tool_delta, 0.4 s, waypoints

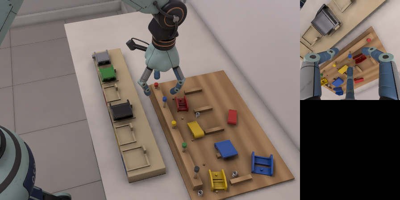R 27 681 701, -5 100 1, 79 3 61, 66, tips 0 -40 146, 36 21 146, -35 21 146. Base. Camera 794, 0 73 69, 100 0 0

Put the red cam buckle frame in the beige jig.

R491527500507498443501i500500500m500500500 B500500500
